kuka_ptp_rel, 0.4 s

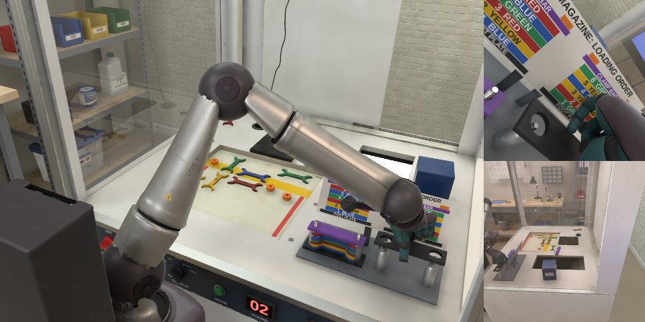R joints 23 38 -46 94 81 51 -111, 454 -417 85, 7 -23 -97, 100 -1 8, 23, tips 16 21 106, 17 73 108, 7 45 63, -10 43 57, -22 42 51. Torso joints 605. Base. Camera -337 -417 693, 78 40 -49, 46 -89 1

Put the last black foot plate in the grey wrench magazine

PTP_REL {A1 1.22, A2 1.38, A3 1.79, A4 1.09, A5 2.61, A6 -1.17, A7 -3.22}
GRIP(8.7)
